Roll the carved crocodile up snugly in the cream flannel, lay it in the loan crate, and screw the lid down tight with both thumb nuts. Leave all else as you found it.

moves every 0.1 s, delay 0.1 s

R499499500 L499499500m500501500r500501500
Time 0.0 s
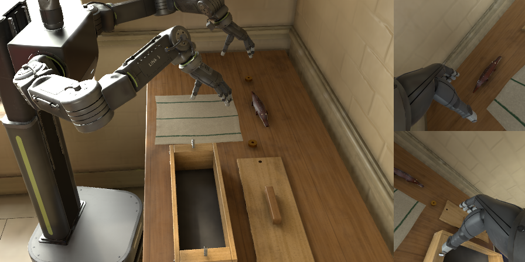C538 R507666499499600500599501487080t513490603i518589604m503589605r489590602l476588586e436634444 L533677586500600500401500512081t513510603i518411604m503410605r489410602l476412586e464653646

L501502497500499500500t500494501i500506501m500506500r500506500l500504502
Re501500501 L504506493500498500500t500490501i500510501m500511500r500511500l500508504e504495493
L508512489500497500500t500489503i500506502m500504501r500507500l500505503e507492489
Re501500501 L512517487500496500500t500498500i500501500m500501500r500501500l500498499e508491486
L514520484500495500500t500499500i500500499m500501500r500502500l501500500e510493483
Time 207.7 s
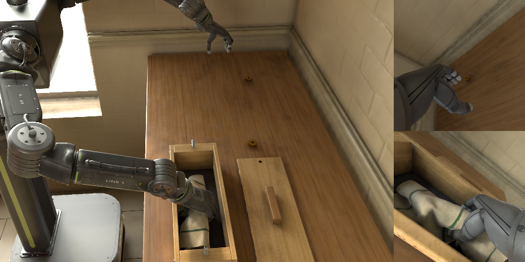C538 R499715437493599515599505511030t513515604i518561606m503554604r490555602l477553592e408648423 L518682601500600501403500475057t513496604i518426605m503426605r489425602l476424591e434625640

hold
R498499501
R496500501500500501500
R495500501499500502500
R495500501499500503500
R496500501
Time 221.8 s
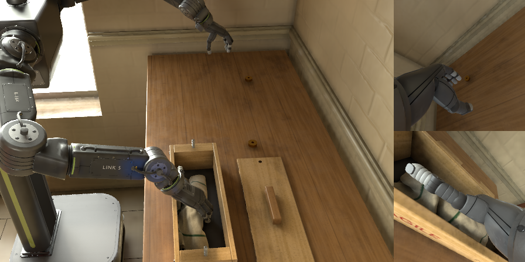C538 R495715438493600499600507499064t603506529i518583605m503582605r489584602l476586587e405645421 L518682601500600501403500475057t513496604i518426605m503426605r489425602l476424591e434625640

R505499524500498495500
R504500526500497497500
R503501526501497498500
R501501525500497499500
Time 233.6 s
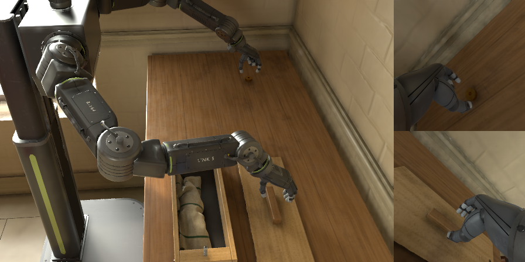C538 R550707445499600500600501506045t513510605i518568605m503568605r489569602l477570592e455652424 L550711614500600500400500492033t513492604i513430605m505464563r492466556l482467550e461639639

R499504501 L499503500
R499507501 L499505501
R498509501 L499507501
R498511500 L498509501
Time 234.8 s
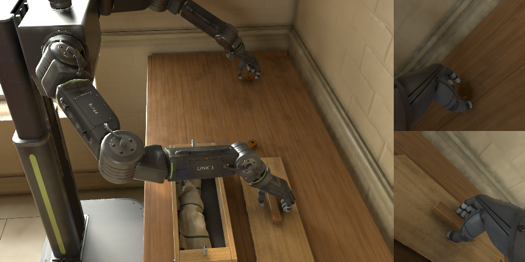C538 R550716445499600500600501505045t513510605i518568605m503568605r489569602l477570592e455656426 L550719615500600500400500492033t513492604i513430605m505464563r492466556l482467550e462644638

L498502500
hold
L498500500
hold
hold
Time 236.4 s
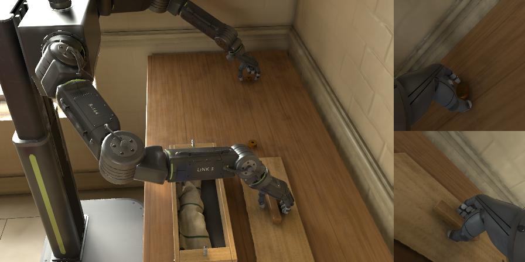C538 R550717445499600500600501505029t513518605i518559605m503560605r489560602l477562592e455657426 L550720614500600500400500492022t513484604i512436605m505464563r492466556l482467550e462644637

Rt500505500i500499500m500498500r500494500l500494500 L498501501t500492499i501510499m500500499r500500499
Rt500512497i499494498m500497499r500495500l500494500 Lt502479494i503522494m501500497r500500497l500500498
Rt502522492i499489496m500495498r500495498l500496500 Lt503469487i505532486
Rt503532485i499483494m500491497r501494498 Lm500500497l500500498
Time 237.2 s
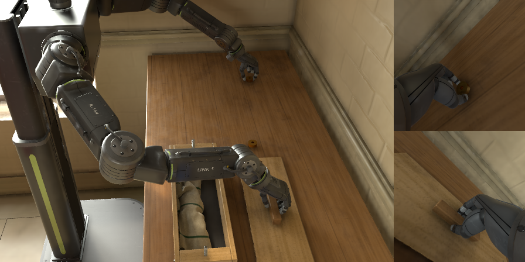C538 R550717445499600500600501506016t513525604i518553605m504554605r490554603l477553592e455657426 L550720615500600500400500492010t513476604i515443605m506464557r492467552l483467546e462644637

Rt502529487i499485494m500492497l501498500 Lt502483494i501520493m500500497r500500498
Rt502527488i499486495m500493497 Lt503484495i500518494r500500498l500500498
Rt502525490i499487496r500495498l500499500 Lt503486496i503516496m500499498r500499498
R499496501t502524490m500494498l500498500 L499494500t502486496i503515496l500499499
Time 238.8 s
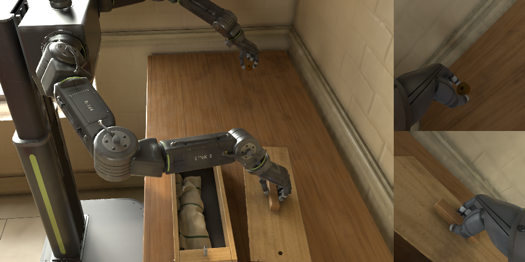C538 R547702444499600500600501505016t514524604i518554605m503553605r489552602l477551592e452650422 L546700605500600500400500497012t513478604i513444605m505462553r491464547l481465543e460633642

R486473500 L475482468500509500500t501483495i502516495
R484473499 L472483465499510500500t501482495
R483473500 L470484462499511501500t501483495
R481474500 L469485460500512501500
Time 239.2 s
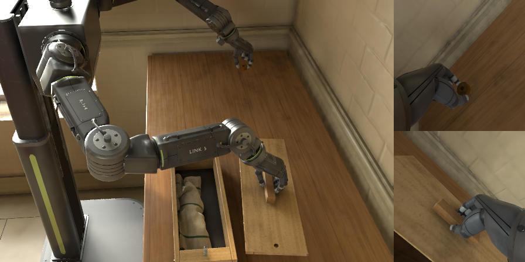C538 R543694444499600500600501505017t514524604i518554605m503553605r489552602l477551592e448646418 L538695594500600500400500508012t513477604i513444605m505462553r491464547l481465543e458631643

R479475500 L470486459500512501500t501485496i502515496
R478479499 L471487458500511500500e505492494
R478483499e485489491 L472489457499511500500t502486496i502514496
R477487498 L472491459499510501500t501487496i501513496
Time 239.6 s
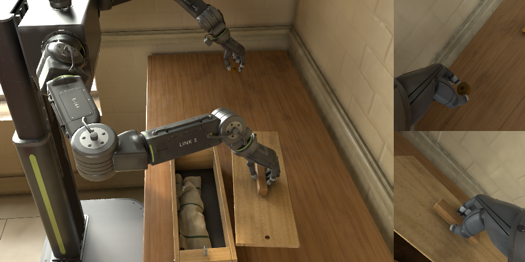C538 R537688444500600500600500505017t514524604i518554605m503553605r489552602l477551592e443643415 L530691582500600500402500519012t512477604i513444605m505462553r491464547l481465543e459629642

R476489498500499500500 L474492461499510501500t501488497i501512497
R474491498t497522492 L475494464500509501500t501489497i501511497
R473492498 L477495464500509500500t501490497
R472491497500498500500 L477495465500509500500t501490498i502510498
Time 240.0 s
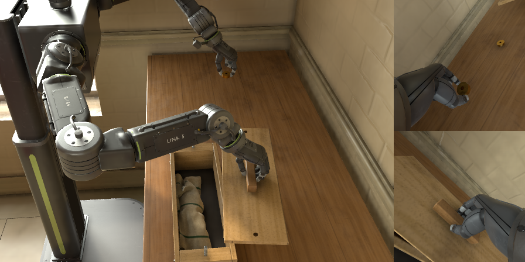C538 R530685443500600500600500506017t513524604i518554605m503553605r489552602l477551592e436639412 L522689569500600500404500529012t513478604i512443605m505462553r491464547l481465543e462627639

R472492496 L477496464499509500500t501491498
R472492496500498501500 L477496464499508500500t501490498
R472494497 L477497463499508500500t500491498
R472495498500498501500 L478497464500507500500t500492498i501509498
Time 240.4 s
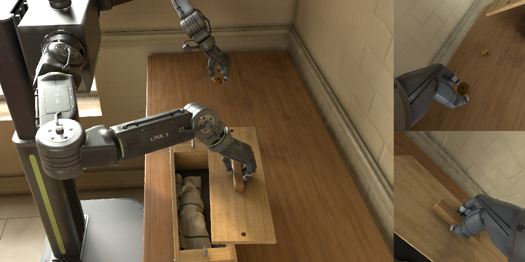C538 R520682441500600500600500508017t513524604i518554605m503553605r489552602l477551592e428634409 L514688556500600500408500539013t513478604i513443606m505462553r491464547l481465543e465627635

R473497498 L479496465500507500500i501508498
R473497498 L480496467500507500500t501493498i501507498
R475497498 L480496468499507500500m500500501r500500501l501500501e512497479
R476497498 L480497469499507500500t501492498
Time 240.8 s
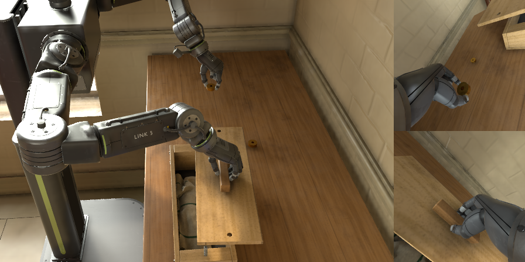C538 R512682440499600500600501509017t513524604i518554605m503553605r489552602l477551592e420630408 L508687545500600500411500546013t513478604i513443605m505462553r491464547l481465543e470627628

R478499499 L480497469499506500500t501489497i501510497
R479501499t499521492l500499499 L481497471500506500500t501485496i502514496
R480503500 L482498473500506500500t501484496i502515496m500500499r500500499l500500499
R481504500 L483498475500505500500
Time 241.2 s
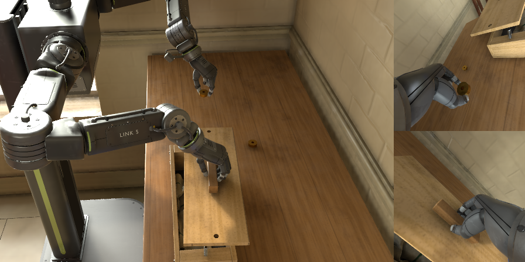C538 R505683440499600500600501509017t513524604i518554605m503553605r489552602l477551592e414627408 L502686535500600500415500552012t513477604i513444605m505462554r491464548l482465543e473626621

R483504500 L484499476500505500500i502515495r500499499
R484504500 L486499478499504500500t501487497i502514496
R485504501t499522492i499487495m501494498r501498500 L487499480499504500500t501489497i501512496
R489503501 L491499486t501490497i501510497
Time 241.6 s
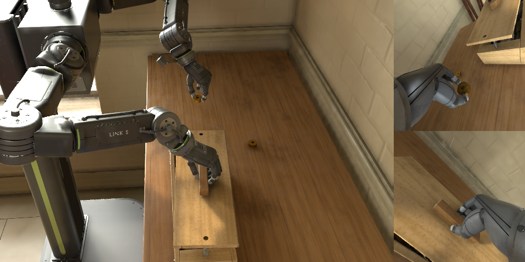C538 R501684439499600500600501509017t513524604i518554605m503553605r489552602l477551592e410624408 L498686528500600500417500556012t513478604i513444605m505462553r491464547l481465543e476627616

L494499492t501491498i501509498
Lt501490498
R498499501t499523491i500487495r500497499 Lt501489497i502511497
hold
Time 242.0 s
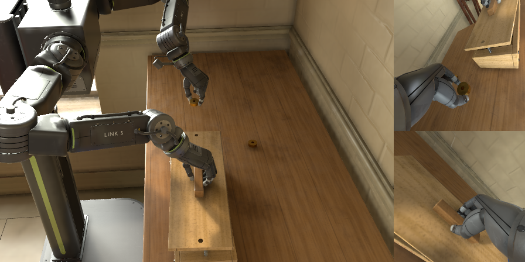C538 R499685439499600500600501509017t513524604i517553605m504553605r490553603l477551592e409623408 L497686525499600500418500557012t513478604i513443605m505462553r491464547l481465543e476627614

Lt500491498i501510498
Lt501490498
Li501510497
L499499502t501491498i502509498
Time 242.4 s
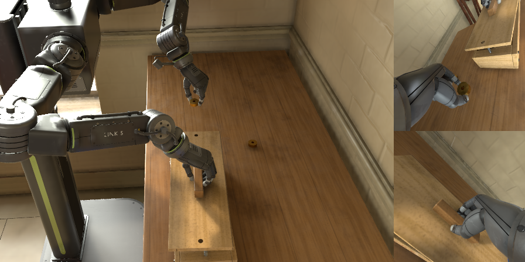C538 R499686439499600500600501509017t513524604i518553605m504553605r489552603l477551592e409623408 L496686525499600499418500557012t513478604i512443605m505462553r491464547l481465543e476627614

Lt500493498i501507498
Lt500494499m500500501r500500501l500500501
Li500506499r500501501l501500501
Lt501492498i501507498
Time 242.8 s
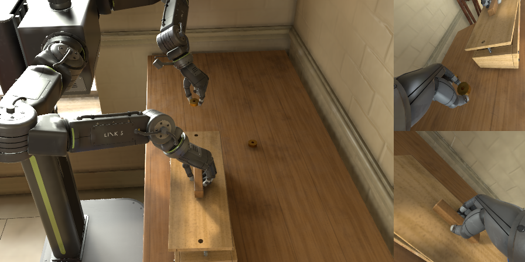C538 R499686439499600500600501509017t513524604i518553605m504553605r489552603l477551592e409623408 L497686525499600499418500557013t513478605i512443605m505462553r491464547l481465543e476627614

hold
Rt500524491i499486495m500494497l501499500 Li501508498
R499498501500499499500 Lt501486496i502514496m500500501r500500501
Lt502476491i504524491l500501501
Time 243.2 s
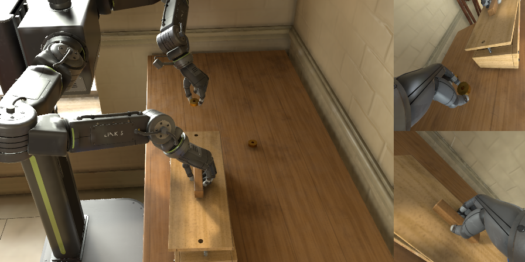C538 R499685439499600500600501509016t513524604i517553605m504553605r489552603l477551592e409623408 L497686525499600499418500557012t513477604i512443605m505462554r491465548l482465544e476627614

R499499502500498500500 Lt503467486i506532485
R499500502501498500500 Lm500500499r500500499l500500499
R499501502501497500500
R499501502 Lt503471487i505529486r500499498
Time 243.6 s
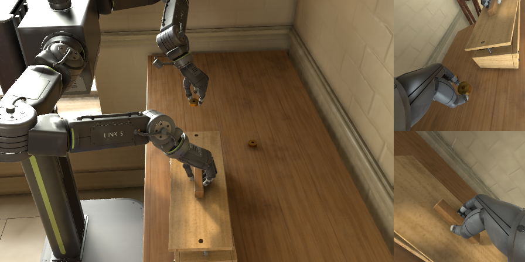C538 R499686440499600500599501511016t513524604i517553605m504553605r489552603l478551592e409623408 L497686525500600499418500557009t513476604i513445605m506462554r492465548l482466544e476627614

R499501502500497500500 Lt503473488i504527488
Lt503475490i504525490
R499500502500498500500 Lt503477491i503524490
hold
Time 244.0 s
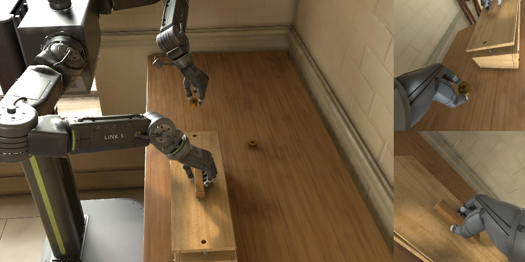C538 R499687440499600501599501514016t513524604i517553605m504553605r489552603l478551592e409623408 L497686525500600499418500557009t512475604i513445605m506462553r492464547l482465543e476627614

Lt503479492i504522491
Lt503480493i504521492
Li504520493
Lt502481493
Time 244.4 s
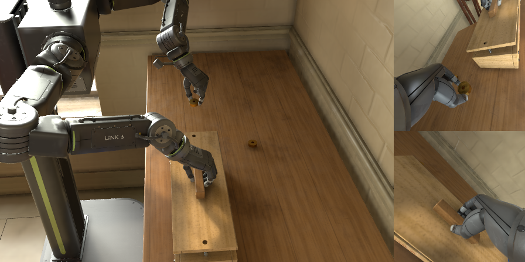C538 R499687440499600501599501515016t513524604i517553605m504553605r489552603l478551592e409623408 L497686525499600499418500557010t513476604i513445605m506462553r492464547l482465543e476627614

Lt502480493i502521492
R499498502501499500500 Lt503479492i502522491
R499499502 Lt504477492i503524491
R498499502501498500500t501524491l499499500 Li503523491
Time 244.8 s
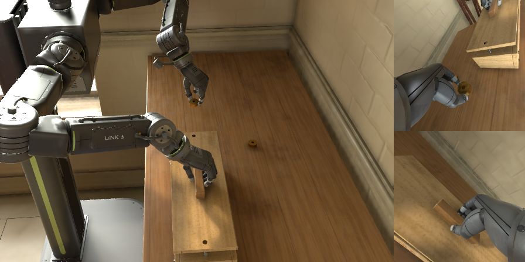C538 R499687440499600502599501515016t513524604i517553605m504553605r489552603l478551592e410623408 L497686525500600499418500557010t512476604i516445605m506462553r492464547l482465543e476627614

Lt504475490i501526489
R498500501 Lt504476491i501524490
R499500501 Lt507473488i495528486
R500501501 Lt509473488i500528486
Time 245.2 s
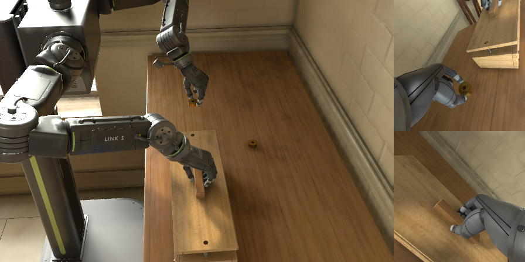C538 R499687440499600502599501517016t513524604i516553605m504553605r489552603l477551592e409623408 L497686525500600499418500557009t510475604i515445605m506462553r492464547l482465543e476627614

R500502501 Lt507475490i503525489
R499502501 Lt505477491i503523490
R499503501 Lt502479492i502521492
R498503501 Lt500480493i504519493
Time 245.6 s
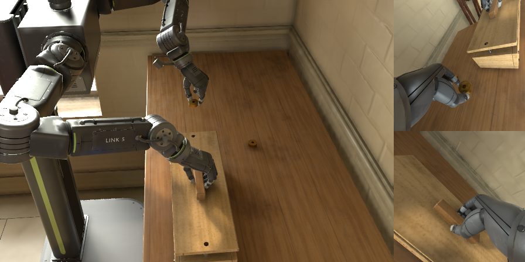C538 R499689440499600502599501517016t513524604i516553605m504553605r489552603l477551592e410624408 L497686525499600499418500557009t517476604i512446605m506462553r492464547l482465543e476627614

R498503501 Lt498481494i503518494
R498503501 Lt498482494
R499503501 Lt499482494i503517494
Lt500483494i503517494
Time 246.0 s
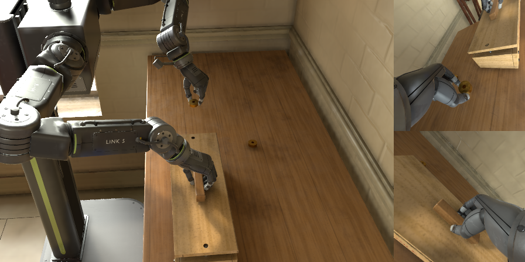C538 R499690440499600502599501517016t513524604i516553605m504553605r489552603l477551592e410624408 L497686525500600499418500557010t515476604i512445605m506462553r492464547l482465543e476627614

hold
Rl501499499 Lt500482494i502518493
Lt500481493i503519493
hold
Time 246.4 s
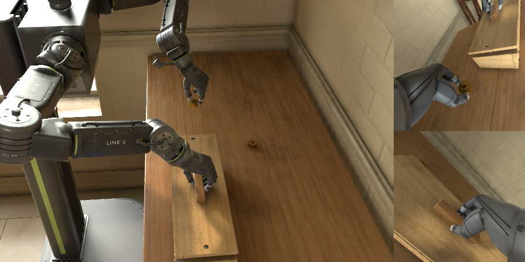C538 R499691440499600502599501517016t513524604i516553605m504553605r489552603l477551591e411624408 L497686525499600499418500557009t515476604i513445605m506462553r492464547l482465543e476627614

Lt500479492i504520492
R499499501 Li504521492
R499501501
R499503501 Lt501477491i502523490
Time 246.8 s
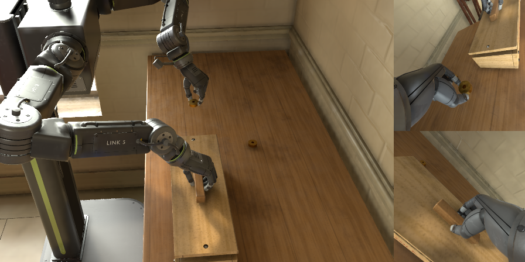C538 R499691440499600502599501517016t513524604i516553605m504553605r489552603l477551591e411624408 L497686525499600499418500557009t513475604i515445605m506462553r492464547l482465543e476627614

R498505501l500501500 Li502524490
R498505501 Lt503477491
R499505501 Lt505476491
R499504501 Lt504478492i504522491
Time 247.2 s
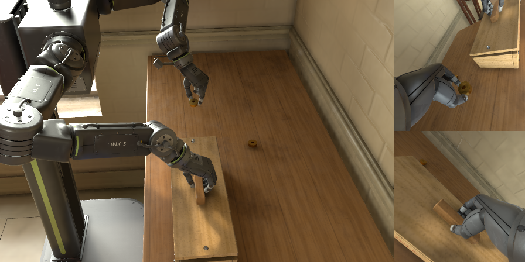C538 R499693440499600502599501517016t513524604i516553605m504553605r489552603l477552591e411624408 L497686525499600499418500557009t512475604i512445605m506462553r492464547l482465543e476627614

R499504501 Lt504479492i504521492
R499504502 Lt502480493i503519493
R499504502 Lt502481493
hold
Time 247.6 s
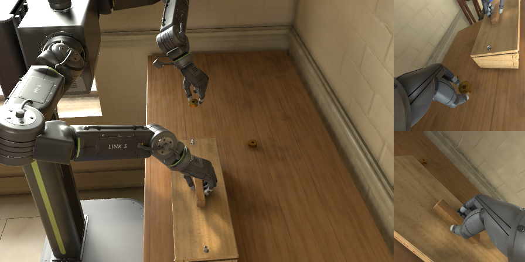C538 R499695440499600502599501517016t513524604i516553605m504553605r489552603l477552591e412625408 L497686525500600499418500557009t514476604i513445605m506462553r492464547l482465543e476627614

R498502502 Li503518494
R498501501
R498501501
R499501500
